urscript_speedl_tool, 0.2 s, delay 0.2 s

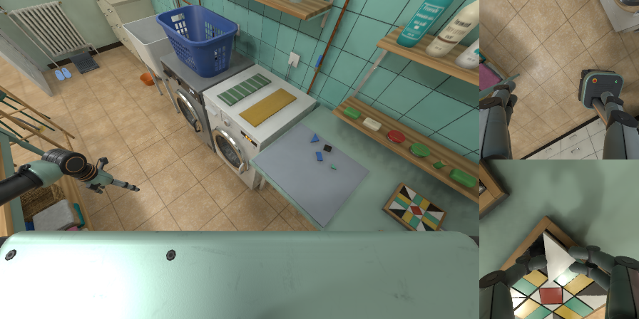R 754 773 -59, 0 100 -1, 20 -1 -98, 28, tips 0 -25 130, 12 21 131, -12 21 131. L -511 643 228, 0 100 0, 100 0 0, 126, tips 0 75 145, 12 -74 147, -12 -74 147. Base. Camera 801, 0 87 50, 100 0 0

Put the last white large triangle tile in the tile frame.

speedl(in_tool([-0.004, 0.002, 0.004, -0.01, 0.00, 0.04]), a=5) # right
rq_move(203) # right
set_thumb([0.000, -0.007, 0.004]) # right
set_index([0.000, 0.000, 0.000]) # right
set_middle([0.000, 0.000, 0.000]) # right
speedl(in_tool([0.000, 0.000, 0.000, 0.00, 0.00, 0.00]), a=5) # left
rq_move(0) # left
set_thumb([0.000, 0.000, 0.000]) # left
set_index([0.000, 0.000, 0.000]) # left
set_middle([0.000, 0.000, 0.000]) # left
set_base([0.000, 0.000, 0.00])
